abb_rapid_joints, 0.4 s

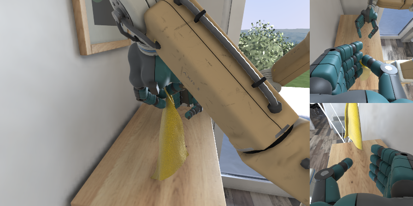R joints 16 34 77 102 -81 8, 545 -221 1104, 22 92 -33, 97 -23 1, 49, tips 0 -39 181, 43 36 184, 14 36 184, -14 36 184, -43 36 184. L joints 47 14 90 69 -108 44, 571 23 1283, 0 -74 -67, -100 -1 1, 0, tips 0 14 181, 43 -7 184, 14 -7 184, -14 -7 184, -43 -7 184. Torso joints 724. Camera 506 472 1423, 19 -91 -38, -98 -20 0
T_ROB_R: MoveAbsJ [16.3,33.8,77.1,102.5,-80.8,7.5], vmax, fine, tool0;
T_ROB_R: g_MoveTo 48.8;
T_ROB_R: Set_thumb [0.0,-38.7,180.6];
T_ROB_R: Set_index [42.7,36.0,183.9];
T_ROB_R: Set_middle [14.2,36.0,183.9];
T_ROB_R: Set_ring [-14.2,36.0,183.9];
T_ROB_R: Set_little [-42.7,36.0,183.9];
T_ROB_L: MoveAbsJ [47.1,14.1,89.5,68.9,-107.8,44.0], vmax, fine, tool0;
T_ROB_L: g_MoveTo 0.0;
T_ROB_L: Set_thumb [0.0,14.3,180.6];
T_ROB_L: Set_index [42.7,-6.9,184.0];
T_ROB_L: Set_middle [14.2,-6.9,184.0];
T_ROB_L: Set_ring [-14.2,-6.9,184.0];
T_ROB_L: Set_little [-42.7,-6.8,183.9];
Set_torso [723.8];

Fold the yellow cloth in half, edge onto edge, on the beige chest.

T_ROB_R: MoveAbsJ [15.6,32.9,79.1,101.9,-80.3,9.2], vmax, fine, tool0;
T_ROB_R: g_MoveTo 44.0;
T_ROB_R: Set_thumb [0.0,-34.6,179.6];
T_ROB_R: Set_index [42.7,33.9,182.9];
T_ROB_R: Set_middle [14.2,33.9,182.9];
T_ROB_R: Set_ring [-14.2,33.9,182.9];
T_ROB_R: Set_little [-42.7,33.9,182.9];
T_ROB_L: MoveAbsJ [45.2,13.9,94.7,66.2,-106.2,49.6], vmax, fine, tool0;
T_ROB_L: Set_thumb [0.0,4.3,176.8];
T_ROB_L: Set_index [42.7,-1.9,182.3];
T_ROB_L: Set_middle [14.2,-2.1,181.9];
T_ROB_L: Set_ring [-14.2,-2.1,181.9];
T_ROB_L: Set_little [-42.7,-2.1,181.9];
